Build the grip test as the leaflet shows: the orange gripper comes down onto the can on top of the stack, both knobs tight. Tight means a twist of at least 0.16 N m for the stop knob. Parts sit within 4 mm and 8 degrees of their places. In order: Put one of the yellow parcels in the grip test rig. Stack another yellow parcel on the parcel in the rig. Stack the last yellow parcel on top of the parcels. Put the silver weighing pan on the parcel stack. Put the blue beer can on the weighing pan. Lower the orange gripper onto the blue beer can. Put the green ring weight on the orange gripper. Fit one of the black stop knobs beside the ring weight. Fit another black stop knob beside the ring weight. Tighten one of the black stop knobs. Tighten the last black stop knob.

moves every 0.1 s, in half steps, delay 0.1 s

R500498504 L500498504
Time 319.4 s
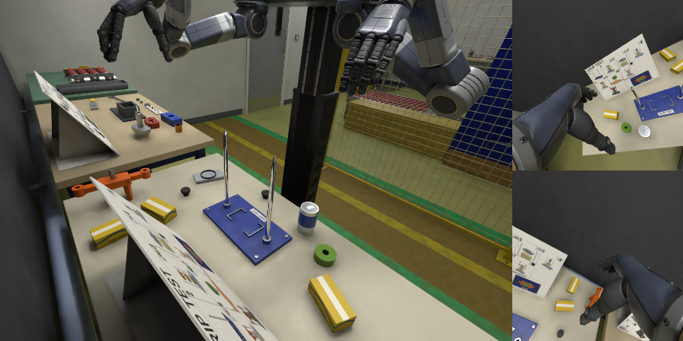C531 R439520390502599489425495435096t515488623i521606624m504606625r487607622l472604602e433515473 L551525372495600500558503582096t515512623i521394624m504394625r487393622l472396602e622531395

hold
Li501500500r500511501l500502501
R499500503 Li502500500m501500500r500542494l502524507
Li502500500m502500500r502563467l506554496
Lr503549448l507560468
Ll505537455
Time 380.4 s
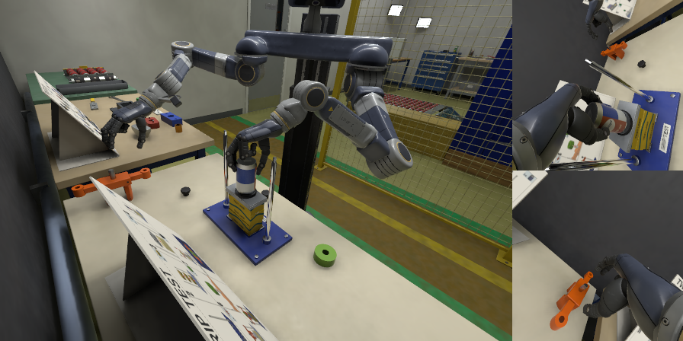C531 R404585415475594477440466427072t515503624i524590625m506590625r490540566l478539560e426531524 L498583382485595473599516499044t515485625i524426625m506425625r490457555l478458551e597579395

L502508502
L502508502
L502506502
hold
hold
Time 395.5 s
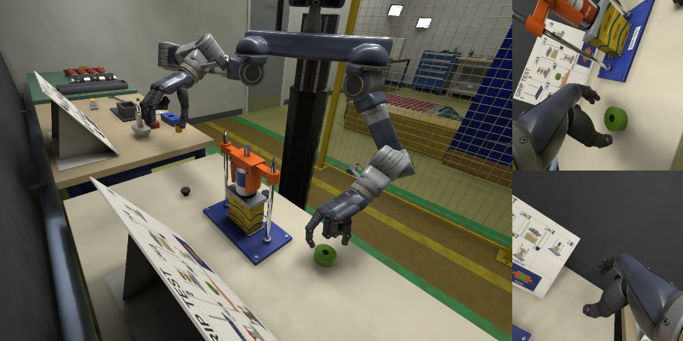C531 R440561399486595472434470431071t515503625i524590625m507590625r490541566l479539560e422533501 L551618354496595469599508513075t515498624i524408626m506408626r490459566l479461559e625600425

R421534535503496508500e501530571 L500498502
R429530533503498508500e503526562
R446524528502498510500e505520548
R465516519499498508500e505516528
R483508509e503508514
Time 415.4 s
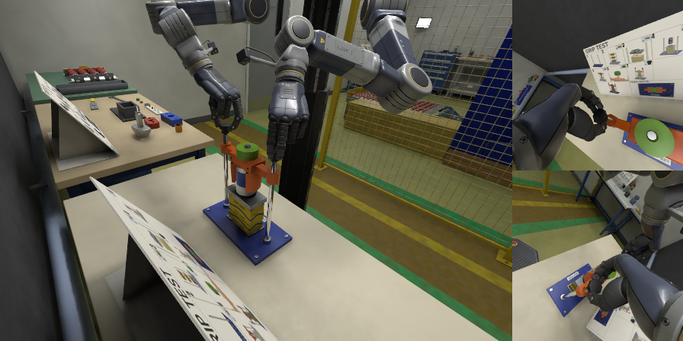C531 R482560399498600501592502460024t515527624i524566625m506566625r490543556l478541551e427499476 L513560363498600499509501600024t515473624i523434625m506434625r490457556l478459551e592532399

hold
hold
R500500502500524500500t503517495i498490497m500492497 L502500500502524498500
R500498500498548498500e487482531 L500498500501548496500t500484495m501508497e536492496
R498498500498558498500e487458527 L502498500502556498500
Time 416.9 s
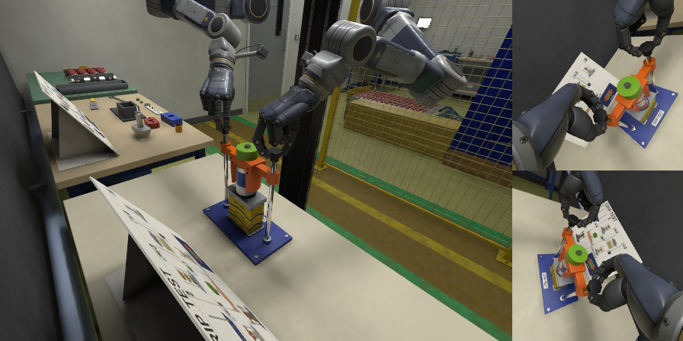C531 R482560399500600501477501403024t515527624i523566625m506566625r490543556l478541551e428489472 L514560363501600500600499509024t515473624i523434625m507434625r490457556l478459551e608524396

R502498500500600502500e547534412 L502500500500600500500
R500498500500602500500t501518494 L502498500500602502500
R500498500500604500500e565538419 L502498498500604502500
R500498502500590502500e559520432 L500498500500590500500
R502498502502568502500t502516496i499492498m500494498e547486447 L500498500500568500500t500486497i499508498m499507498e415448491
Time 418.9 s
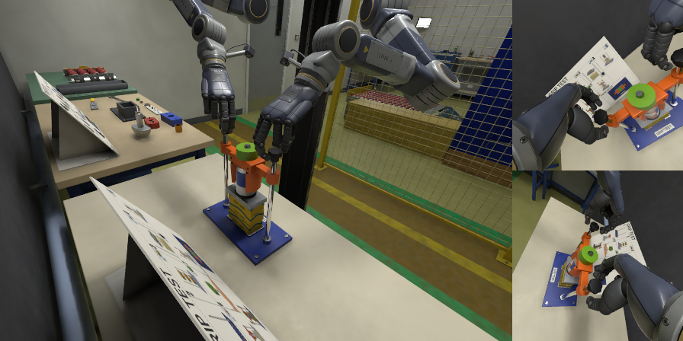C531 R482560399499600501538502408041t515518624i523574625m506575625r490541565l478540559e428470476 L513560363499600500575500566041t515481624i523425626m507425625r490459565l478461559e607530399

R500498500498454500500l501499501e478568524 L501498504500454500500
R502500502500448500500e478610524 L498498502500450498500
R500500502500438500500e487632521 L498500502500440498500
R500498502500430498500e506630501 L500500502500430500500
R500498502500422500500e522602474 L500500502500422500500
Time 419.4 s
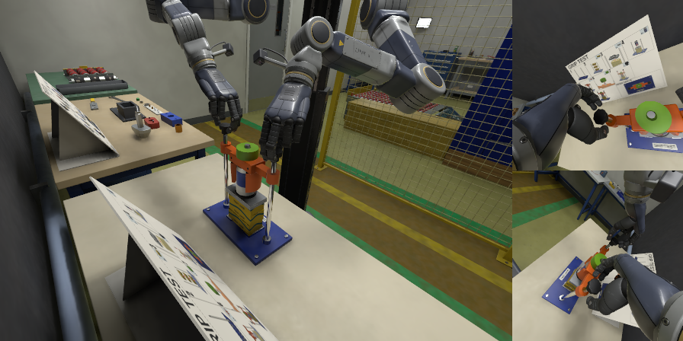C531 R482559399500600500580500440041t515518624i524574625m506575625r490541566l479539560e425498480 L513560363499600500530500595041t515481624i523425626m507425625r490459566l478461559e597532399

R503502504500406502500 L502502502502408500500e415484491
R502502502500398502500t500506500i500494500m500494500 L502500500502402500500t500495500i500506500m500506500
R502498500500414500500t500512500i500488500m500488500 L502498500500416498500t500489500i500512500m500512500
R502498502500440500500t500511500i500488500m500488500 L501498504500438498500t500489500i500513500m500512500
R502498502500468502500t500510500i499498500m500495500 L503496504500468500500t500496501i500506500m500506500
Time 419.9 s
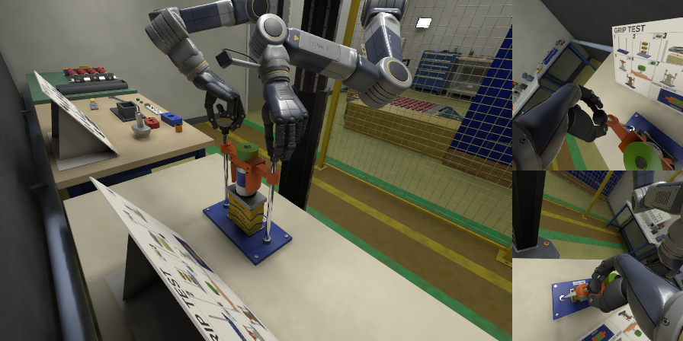C531 R482560399501600500599499515025t515526625i525567626m506566626r490541566l479539560e434505464 L513560363500600500454500589027t514475625i524435626m507433626r490459566l478461559e576529399

R500498502500496502500t500503499i499497499m500499499r500500499l500500499 L503498504500498500500t501498499m499503498
R501500504500530502500t501510497i498494498m500496497r500500497l500500498e486498523 L501500504500530498500t502490497i499504498m499506497r500500499l501500499e527498491
R501500504500560502500t501516495i498489497m500491496l501500497 L501500504500560500500t502483495i499508497m499509496r500500497l501500497
R500500502498586502500t502516495r500500497e466502571 L503498504500586500500t501480495i499510497m500511496
R500498502498600500500t503518495i499488497m500489497r500500497l501501497 L503498504500598500500t500481495r500500497l501500497
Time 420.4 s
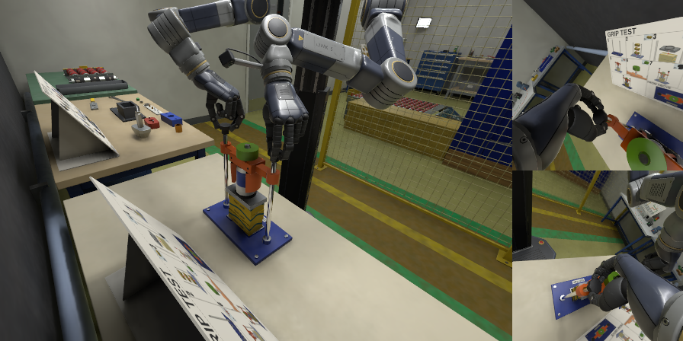C531 R482560399499600500595501468024t514528624i524567626m506567625r490540563l479539557e429505473 L513560363500600500500500600024t516474624i524436625m506434626r490459563l479461557e586530398

R500498502498590498500r500500497e472460556 L502498502500590500500r500500497e582504501
R502498502500576498500t503517495r500500497l500500498e478412526 L502498502500576500500l500500498
R500500502500570500500t503518495m499490496r500500497l500500498e489388504 L502498502500570502500r500500497l500500498
R500500502500564502500 L504498499500562502500
R500498502500556500500r500501497l500501498e511412482 L504498499500554502500t499482495r500499497l500499498
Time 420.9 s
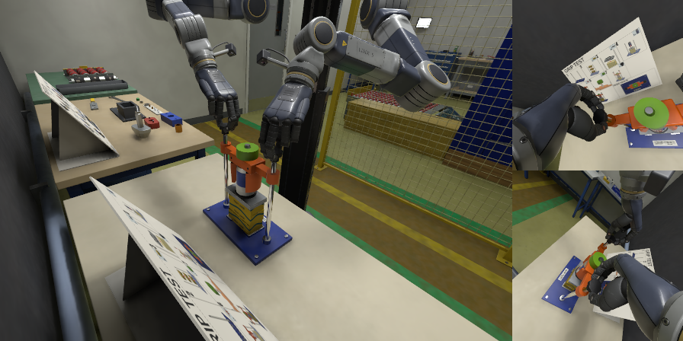C531 R482560399499600501558501418023t514527624i525566626m506565625r491540559l479540554e425484480 L513560363500600500559500581024t516474624i524436626m507434626r490460559l479460554e604530399

R500498502500550500500t503517495i498490497m500492497l500501498 L502498500500550500500
R503500504500548500500t503514497i498492498m500493498r499501498 L502498500500548500500
R503500504500552500500t503515496i498491497m500493497r499501499l500501499 L504498499500552502500r499499499l500499499e519482494
R503500504500564500500t503513497i498492498m500494498 L504498499500564500500
R502500502500576500500t503515496i498491498m500493497r500502499l500501499 L504498499500574500500
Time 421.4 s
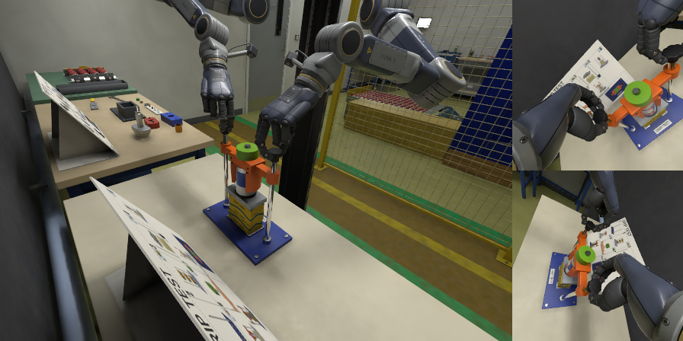C531 R482560399500600501502501400024t514527624i524566626m506566625r490542556l478541551e427479476 L513560364501600500594499533024t516474624i524436626m507434626r490458557l478459552e609526397

R502498502500584500500t503517495i498490497m500491497e519548448 L504498499500580500500t498482495r500499499l500499499
R502500500500592502500t503519495i498489497 L504498497500588500500
R502500500500596502500 L504498497502596500500
R502498500500602500500e557538412 L504500497502602500500
R502500500500608500500t503520494e565532413 L501500496500608502500
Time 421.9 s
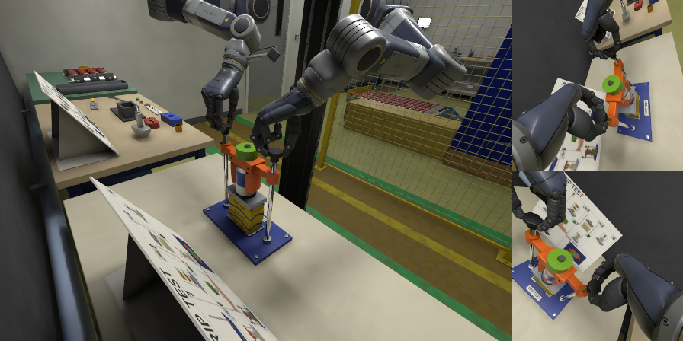C531 R482560399501600500430501429023t514526625i524565626m506565625r490543556l478542551e435491458 L514560364501600500590499456024t516474624i524436626m507434626r490457556l478458551e598519391

R502500500502596502500 L502498498500594502500
R502500500502572502500t504517495i499492497m500493497e550510448 L502498498500572500500t498485496i498508498m499509497
R502500500502544502500t502507499i500497499m500497499e529484468 L500498498500544500500t499494499i499504499m500504499
R502498502502518500500t501499500i500501500m500501500 L500498498500518500500t500501500i500499500m501500500
Rt501498500i500502500m500502500 Lt499502500i500499500m500498500
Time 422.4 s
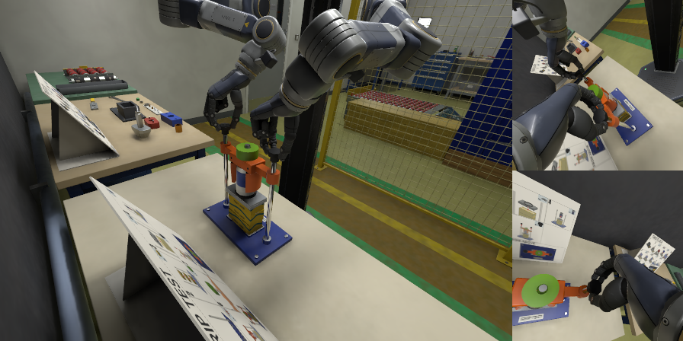C531 R482560399501600500402501478025t513525625i524566625m506566626r490543556l478542551e445493447 L514560363499600500552500414026t517474625i524434626m507433626r490457556l478458551e580510389

R502500500500502500500t501497500i499503500m500503500 Lt499503500i500498500m500497500
Rt501496500i500504500m500503500 Lt499504500i500497500m500497500
Rt501493500i500508500m500508500r500498504l500499503 Lt500507500i499492499m500493499r500500503l501502502
Rt501496500m500506500r500499503 Lt500505500i499492499r500501504l500501503
Rt501498500r500498507l501498506 Li499495499m499497499r500502507l501502505
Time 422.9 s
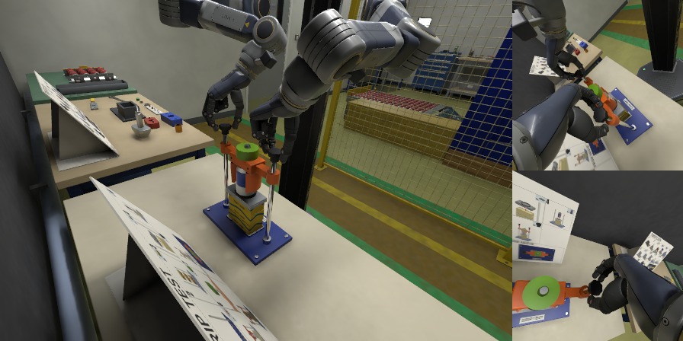C531 R482560398500600500402500479040t514518624i524574625m506574626r490542559l478541553e446493446 L514560363500600500552500414041t516481624i524425625m507426625r490458558l478459553e580509389

R501498506r500500504l500499504 L501496506t499500500i500499500l500501503
R501498506r500500504l500500503 Li500501500r500499503
Rr500500502l500500502 L501498506r500500502l500500502
Rr500500502 Li500501500r500500502
Lr500501502
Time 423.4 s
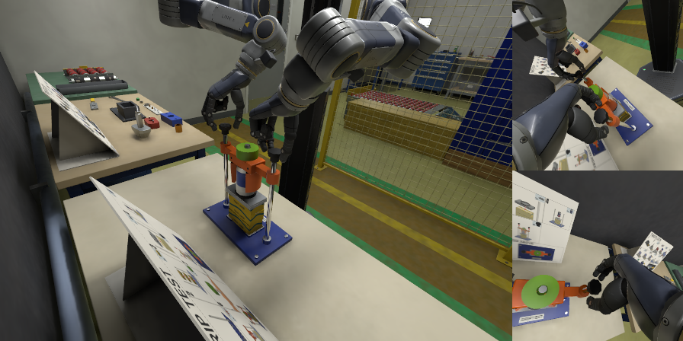C531 R482560399501600500402501479041t515518624i524575625m506575626r490541565l478540558e445493446 L513560363500600500552500415041t515481624i524425625m506425625r490459565l478460557e580510389

Rr500499501l501500501 Ll500500502
R501500504500490500500r500499501 L503500504500492500500
R501500504500470500500r500499501 L503500504500472500500
R500498502500448500500l500499501 L503498504500446500500l501501501
R500498502500424500500e457468544 L503498504500422500500e581540510
R503498504500408500500 L503498504500408500500
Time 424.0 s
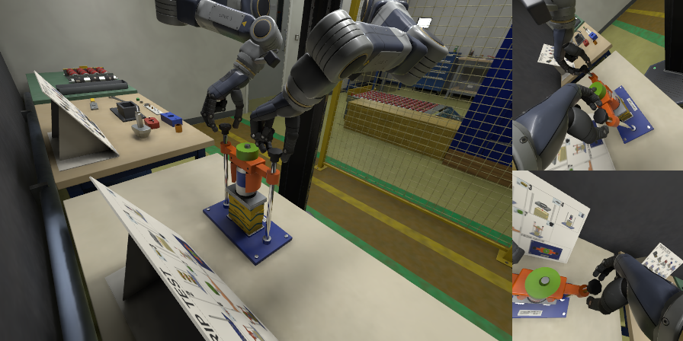C531 R482560399501600501413501451041t515518624i524575625m506575626r490540566l479539560e439489453 L514560363500600500575500434041t515481624i524425625m506425625r490460566l479461560e593516390

R501498504500400500500e445460577 L501498504500400500500
R499500504500398498500 L499498504500398500500
R499498504500400498500e458462583 L499498506500402502500e535556536
R501498504498408498500e475454564 L499498504500410502500e505564540
R500498502498428498500 L500498500500428502500
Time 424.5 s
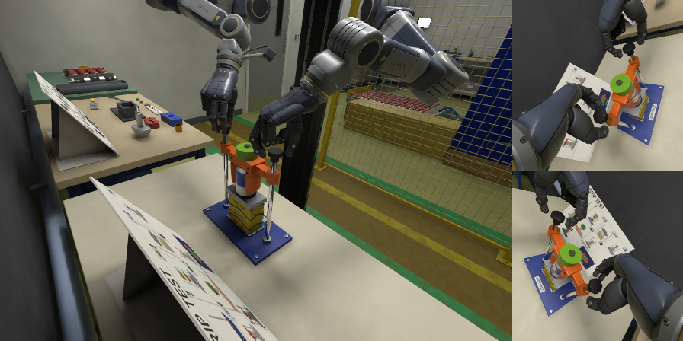C531 R483560400499600502488502401041t515518624i524575625m506575626r490540566l479539560e428478473 L514560364500600500598500520041t515481624i524425625m506425625r490460566l479461560e607530399

R500498500500446498500 L500500500500444500500
R500500500500452498500 L502502502500450498500
R500498500500454500500e501482506 L503500504500452498500
R498498500498454500500e494510511 L501498504500454500500
R500498502498454500500e483550519 L499500504500454500500
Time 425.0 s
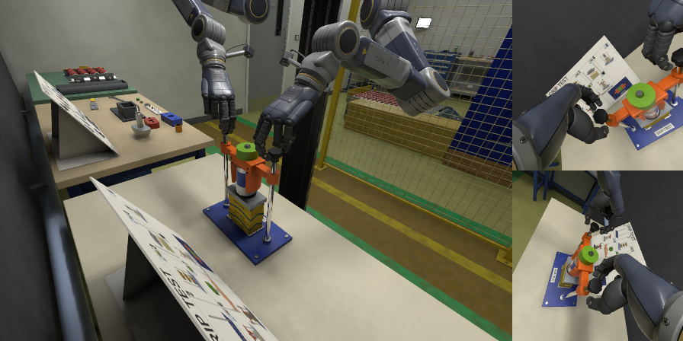C531 R482560399499600501539501408041t515518624i524575625m506575626r490540566l479539560e428472477 L514560363500600500574500567041t515481624i524425625m506425625r490460566l479461560e604534402

R500498502500454500500e480588522 L498500502500454500500
R502500502500452500500e483602519 L500498502500454500500
R502500502500442500500e496616511 L502500502500444500500
R500498502500426500500e512612488 L500500502500428500500
R500500502500414500500 L500500502502416500500e428482485
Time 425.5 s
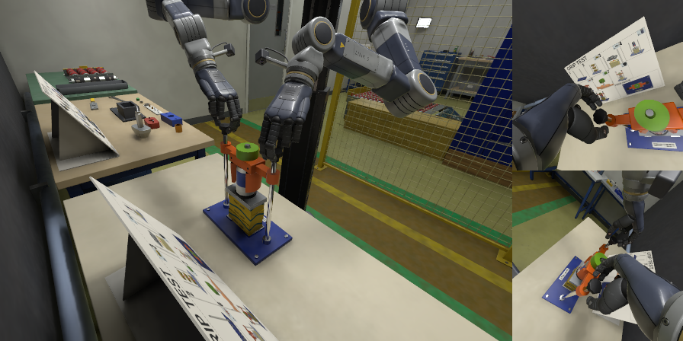C531 R482560399499600500578501438041t515518624i524575625m506575626r490540566l479539560e426499480 L513560364499600500533500594041t515481624i524425625m506425625r490460566l479461560e594535402

R502500502500406500500 L500498500502406498500
R502500502500408500500t500506500i500494500m500493500 L502498500500408498500t500494500i500505500m500506500
R502500502500424500500t500513500i500488500m500487500e534496431 L500498502500426500500t500488500i500511500m500512500e429480501
R502498502500446502500t500512500i500488500m500487500 L503498504500448500500t500488500i500511500m500512500
R502496502498472502500t500506500i500495500m500498499 L505498503500472498500t500495500i500506500m500505500
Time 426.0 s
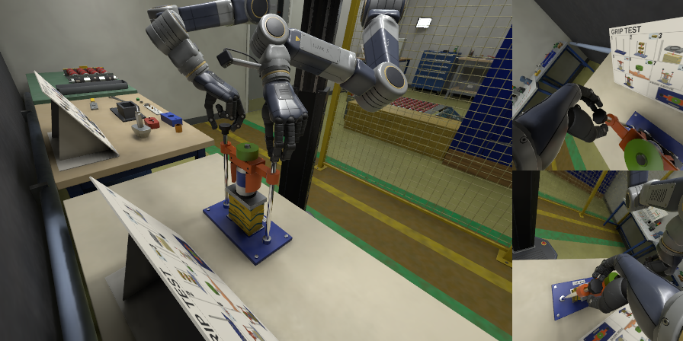C531 R482560399500600500599500515025t515526625i524567626m506567627r490540566l479539560e433502464 L513560363499600500454500589026t515474625i524434625m506432626r490460566l479461560e575530401

R500498502498498502500t501504498i499499499m500497497r500500499l500500499 L503500504500498498500t501495498i499499499m500502498l500500499
R501500504500530502500t501512496i499496498m500494496r500500497l501500497 L501500504500530500500t502488496i499502499m500504497r500500497l500500497
R501500504500560502500t501513496i499494498m500492497e476502545 L503500504500560500500t502483494i499505498m500507496l501500497
R500498502500588502500t501512496r500500497l501501497 L502498502500588500500t500488496i499505498m500506497r500500497
R500498502500600500500t502513496i499494498m500492497r500500497l501500497e467486575 L502498502500600500500t499488497i499506498m500508497r500500497l501499497e593510497
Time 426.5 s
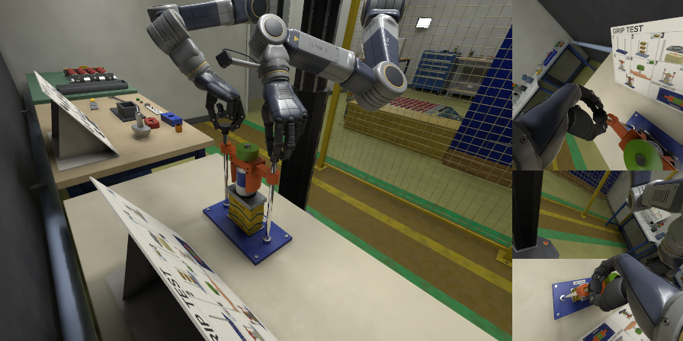C531 R482560399499600500599501487024t514528624i524567625m506568626r490540563l479539557e429503473 L513560364500600500480500598024t516472624i524433625m506432625r490460563l479461557e585533400

R500498502498590498500t502514496i498493498m500490497r500500497l500500498e474466558 L502498502500590502500t499486497i499507499m500509498
R500498502498576500500r500500497l500500498e482446534 L502498502500576502500t499484496i499508499r500500497l500500498
R500498502500570500500r500500497l500500498 L502498502500570500500t500483495i499508498m500510497r500500497l500500498
R500498502500566500500l500501498 L502498502500564500500t500483495l500500498
R500498502500560500500e502432489 L502498502500558502500r500499498l500499498
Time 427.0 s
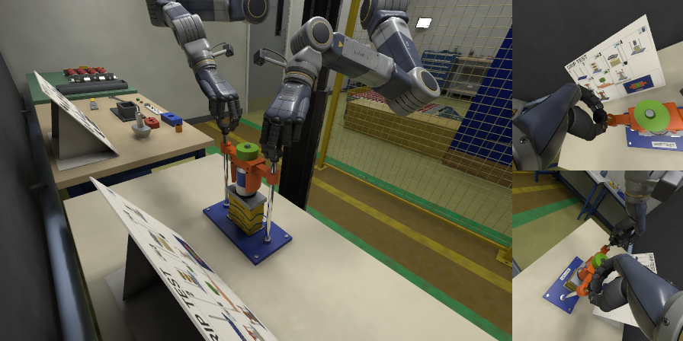C531 R482560399499600501562501422024t515528624i524567625m506567626r491540559l479539553e424490482 L513560364501600500555499584024t516472624i524434625m506433625r490460559l479460553e602534401

R500498502500556500500r499501499l500501499 L502498500500556502500
R501498504500556500500 L502498500500556502500e523484494
R501498504500562502500t501512497i499494498m499492497r500501499l500501499 L502498500500562500500t499483495r499499499l500499499
R500498502500572502500t501510497i499495498m500493497r500501499l500501499 L500498500500572500500
R500498502498580500500t501512497i499493498m500492497 L500498500500578502500
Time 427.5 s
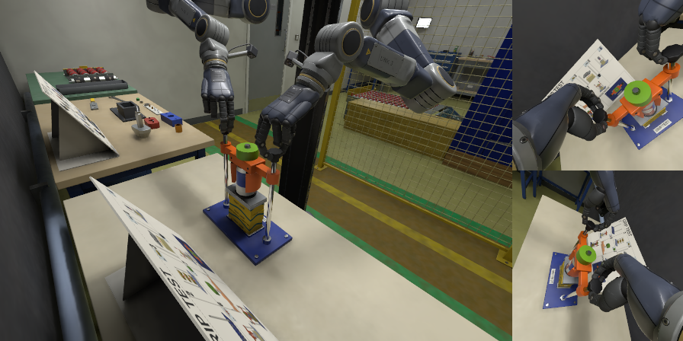C531 R483560399500600501502501400024t515528624i524567625m506567626r490541557l478541552e426488477 L514560364501600500594499533024t516472624i524434625m506433625r490459557l478459551e608529399

R500498502498588500500t501514496i499492498m500491497r500501499l500501499e527544438 L502498500500586502500r500499499
R500498500500596500500i499493498r500502499 L502498500500596500500
R500498500502602502500t500510498i499495499m500493498e554534407 L500500500500602500500
R500498500502608502500t500510497 L500500500500608500500
R500498502500602502500t500513497i499495499e563534423 L500498500502602500500
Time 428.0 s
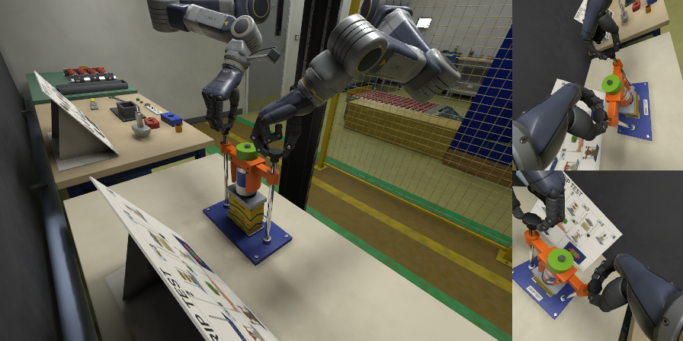C531 R483560399501600501428501430025t515527624i524566625m506567625r490543556l478542551e437500457 L514560363501600500589499455024t516472624i524434625m506433625r490458556l478459551e594519391

R499498504500582502500t502515496i499494499m499492497e552500440 L498498500502582500500
R499498504502556502500t501508498i499497499m500496498e533470457 L498498502500556502500t499490497i499504499m500505498
R501498504500528500500t500501500i500499500m500499500e518472476 L499498504500528500500t500499500i500501500m500501500
R500498502500496500500t499498500i500501500m500502500e497468496 L499498504500496498500t500501500i500499500m500499500
R499498504500464500500t500497500i500503500m500502500e480460514 L499498504500464500500t499503500i500498500m500498500
